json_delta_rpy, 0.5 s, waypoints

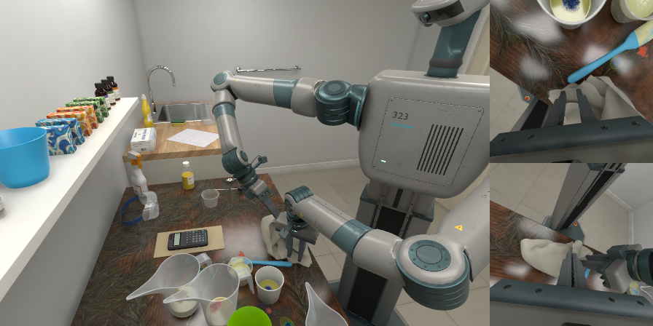R 199 -344 915, -24 54 -81, 55 76 34, 2. L 244 -247 818, -14 -2 -99, 9 -100 1, 26. Camera 862 -38 1508, -73 -50 -46, -56 83 0

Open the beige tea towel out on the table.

{"right": {"position": {"x": 0.3, "y": -0.5, "z": -0.2}, "rotation": {"roll": 0.1, "pitch": 0.0, "yaw": 0.0}}, "left": {"position": {"x": -0.6, "y": 10.3, "z": -4.1}, "rotation": {"roll": 0.5, "pitch": -0.1, "yaw": 0.0}, "grip": 0.31}}
